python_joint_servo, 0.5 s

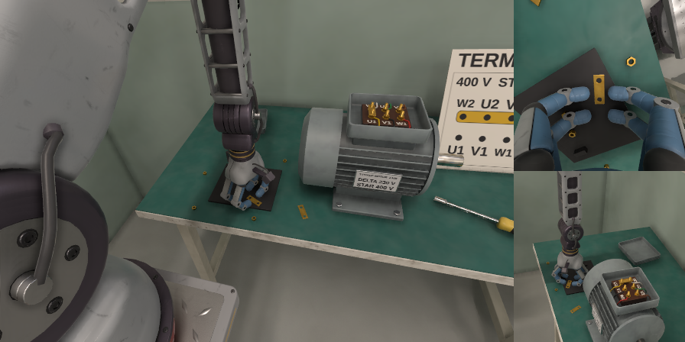R joints 5 51 127 -8 2 -150, 665 -36 3, 0 0 -100, -89 47 0, 23, tips 18 -20 131, 18 19 130, -18 20 130, -18 -20 130. Torso joints 455. Base. Camera 225 -214 535, 70 23 -68, 25 -96 -7
arm.servo_j([0.087, 0.893, 2.219, -0.131, 0.029, -2.614])
arm.gripper.move(0.023)
arm.move_thumb(0.018, -0.020, 0.131)
arm.move_index(0.018, 0.019, 0.130)
arm.move_middle(-0.018, 0.020, 0.130)
arm.move_ring(-0.018, -0.020, 0.130)
torso.move(0.455)
base.move(0.000, 0.000, 0.000)

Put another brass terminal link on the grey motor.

arm.servo_j([0.087, 0.897, 2.218, -0.147, 0.027, -2.597])
arm.gripper.move(0.015)
arm.move_thumb(0.018, -0.016, 0.130)
arm.move_index(0.018, 0.016, 0.130)
arm.move_middle(-0.018, 0.016, 0.130)
arm.move_ring(-0.018, -0.015, 0.130)
